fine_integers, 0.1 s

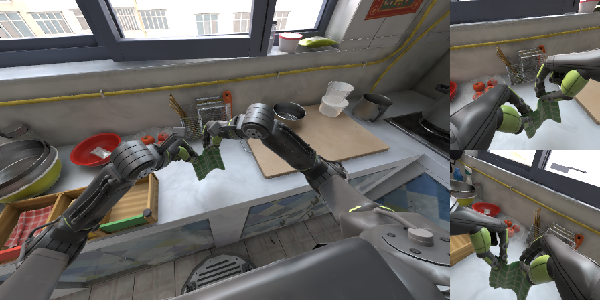R 452 -56 222, 4 35 -94, 95 28 14, 0, tips 17 44 121, 21 59 125, 5 57 124, -10 43 56, -22 41 51. L 434 -4 201, 1 -52 -85, -100 -4 1, 0, tips 16 -35 126, 23 -50 126, 8 -50 126, -10 -43 56, -22 -42 51. Base. Head -15 48. Camera 99 -21 599, 65 -17 -74, -26 -97 0
45197,-5639,22177,-17226,-23636,-4620,0,1704,4393,12150,2084,5912,12519,518,5674,12387,-1039,4305,5581,-2169,4146,5126,43363,-424,20127,19546,-18635,5431,0,1601,-3519,12568,2337,-5003,12555,798,-4996,12603,-1017,-4344,5574,-2191,-4172,5094,0,0,0,-2621,8372

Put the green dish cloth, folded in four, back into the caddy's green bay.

45195,-5646,22172,-17228,-23636,-4612,52,1904,6948,10756,2049,4191,11811,555,4465,11687,-1054,4276,5576,-2122,4140,5129,43833,-148,20474,19124,-19957,5136,0,1836,-6658,11277,1921,-3461,11891,495,-3737,11873,-1014,-4307,5563,-2150,-4158,5118,-14,19,1,-2642,8367
